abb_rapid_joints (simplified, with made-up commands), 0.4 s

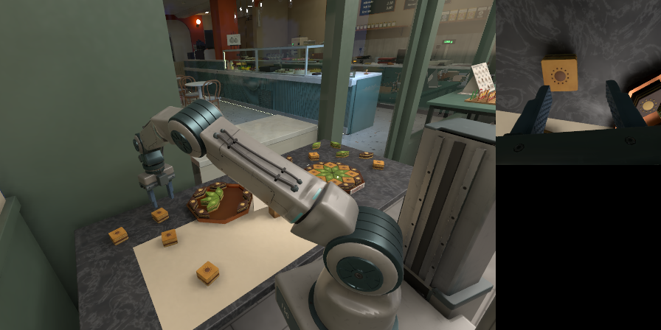R joints 48 58 -22 60 20 66 -10, 409 -569 934, 0 0 -100, -85 -52 0, 58. Torso joints 544. Base. Camera 331 231 1415, -27 -86 -44, -94 33 -6
MoveAbsJ [47.9,57.6,-22.2,60.0,20.3,65.9,-10.4], v10, fine, tool0;
g_MoveTo 57.8;
Set_torso [543.7];
Set_base [0.0,0.0,0.0];

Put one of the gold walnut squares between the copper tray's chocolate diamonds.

MoveAbsJ [46.1,59.2,-22.4,59.2,21.2,65.2,-5.6], v80, fine, tool0;
Set_base [0.1,0.0,0.0];
